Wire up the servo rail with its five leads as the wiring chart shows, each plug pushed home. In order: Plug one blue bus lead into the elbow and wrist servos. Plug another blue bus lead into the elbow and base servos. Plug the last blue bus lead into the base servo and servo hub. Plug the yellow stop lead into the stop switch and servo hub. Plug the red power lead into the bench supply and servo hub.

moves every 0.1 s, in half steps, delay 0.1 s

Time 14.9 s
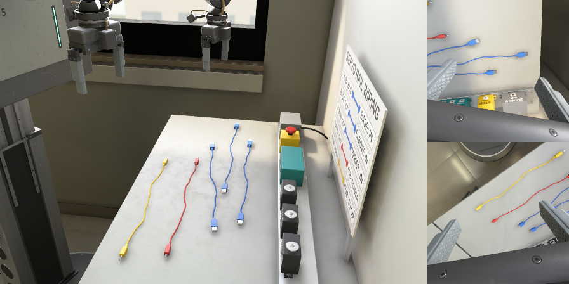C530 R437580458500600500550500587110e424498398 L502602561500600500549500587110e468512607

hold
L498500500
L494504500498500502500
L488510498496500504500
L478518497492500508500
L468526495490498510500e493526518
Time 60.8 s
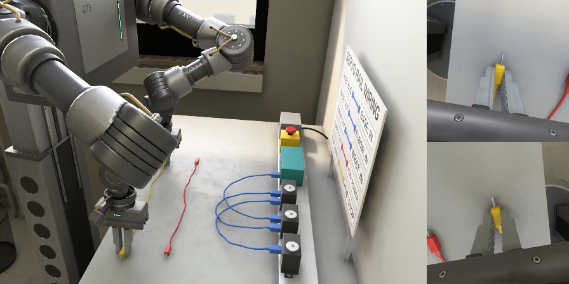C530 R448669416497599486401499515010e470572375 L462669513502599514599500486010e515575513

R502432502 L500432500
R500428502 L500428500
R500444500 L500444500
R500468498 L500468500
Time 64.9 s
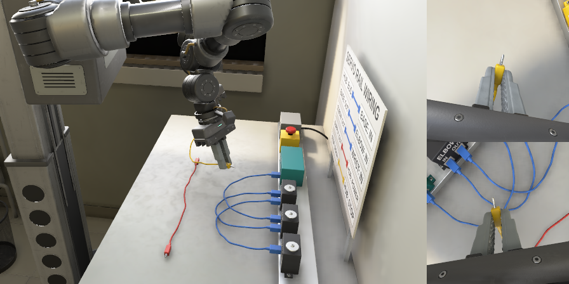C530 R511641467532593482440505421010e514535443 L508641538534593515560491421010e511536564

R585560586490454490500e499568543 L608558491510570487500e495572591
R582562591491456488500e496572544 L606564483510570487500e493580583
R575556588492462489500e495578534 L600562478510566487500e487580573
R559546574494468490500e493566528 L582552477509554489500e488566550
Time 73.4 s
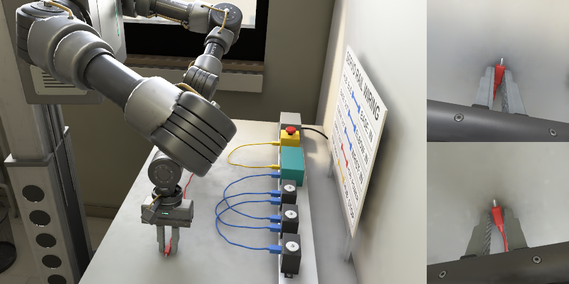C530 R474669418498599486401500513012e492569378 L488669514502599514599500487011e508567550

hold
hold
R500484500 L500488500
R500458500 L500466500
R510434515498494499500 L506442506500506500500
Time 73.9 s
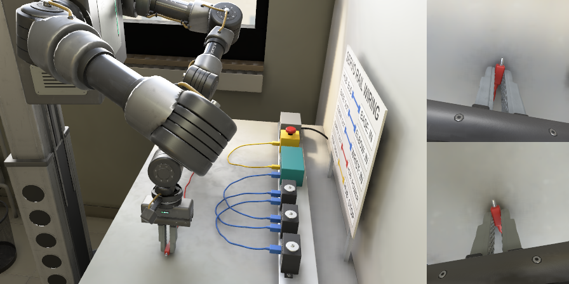C530 R474668418498599486401500513010e492568378 L488668514502599514599500487010e508567550

R529426539495482497500 L520426518502516497500e512432511
R552442570491466495500 L541436537506532494500e511430518
R574470594488452493500e594462660 L564464554508546490500e508442530
R584494609486446492500e583476672 L579492564509556489500
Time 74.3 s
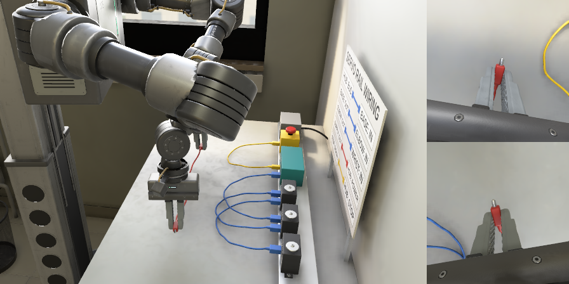C530 R480656426503599483400503498010e501559388 L493656518507599515596497473010e510556552

R586504612487444490500e564470677 L583504565510560487500
R585506614488444489500e543476661 L583506565511560485500
R586506612488442489500e526484643 L580506563511560485500
R585504614487442490500e513492624 L581504564511560485500e504502580
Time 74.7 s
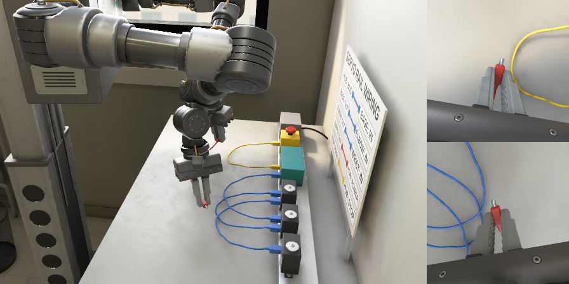C530 R496657448516596478408507462010e513554421 L508657531521596516578493438010e511551561

R585504614487444490500e506496609 L584504563511560485500e500514598
R587504615490444490500e499498600 L584506563508560486500e487528618
R586504617490444490500 L582506562508562486500e479532628
R586504617488442489500 L581504561509562484500e471530630
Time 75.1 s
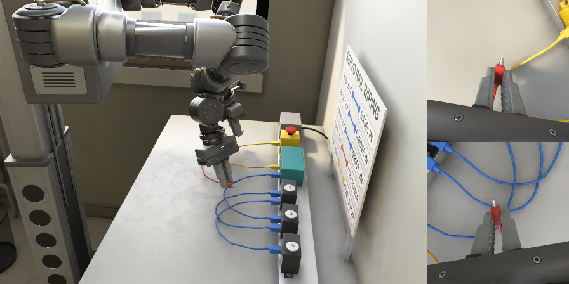C530 R512658470530593479429507430010e514553443 L524658543535593511548492412010e511552578

R584504616488442489500e489512574 L579504560511562485500e467518621
R584504613490444490500 L576504556510558487500e460520613
R581504609490446490500e486528550 L572504552507554488500
R573504598491450491500e488542530 L561502543506546490500
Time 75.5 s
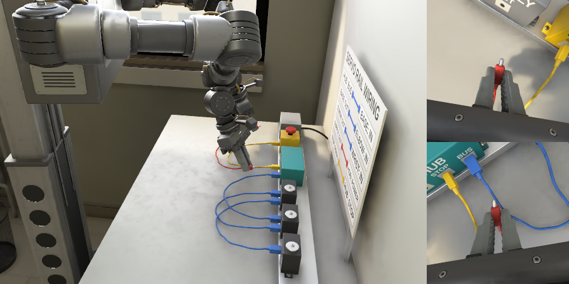C530 R528658492542589485460504409010e512554458 L539659554545589502510497401010e505557601

R557504578492460493500e491544516 L546500533503536490500e471504557
R540502552496474495500e492530510 L529500521504526493500e477514542
R524502532497484496500 L518500512502516497500e482516529
R513502514499490497500 L510500508501510498500e489510515
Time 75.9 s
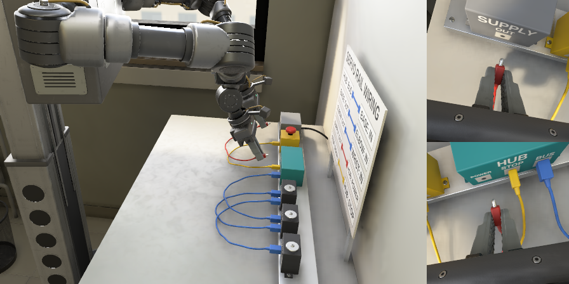C530 R538659507548587491482500402010e510561464 L547659561549587494488500401010e499558613

Le494504510
R503500499
hold
hold
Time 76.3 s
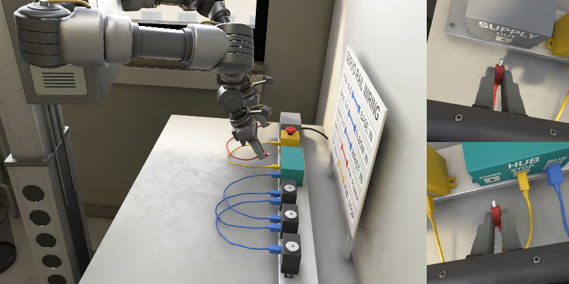C530 R539659508549587493486500401010e509562465 L548659561549587492485500401010e497560615

R500500500
hold
R500502500500500504500 L501500498501500503500
R503502499502500513500 L503502499502498513500
R506504497504502521500 L507504499504498521500
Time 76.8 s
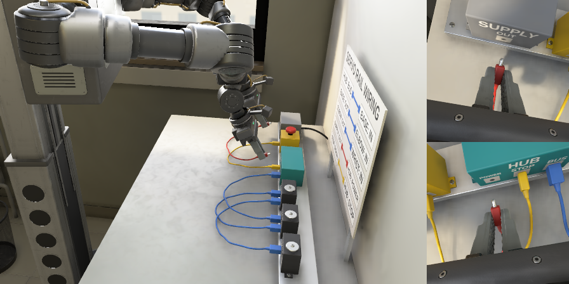C530 R540659508548587493486500401010e509562465 L548659561548587493485500401010e497560615

R509506496506502526500 L508506498505500528500
R506508497507500529500 L508508498505500528500
R505506498506500531500 L507506499504500530500
R507504499505500528500 L506504501505500528500
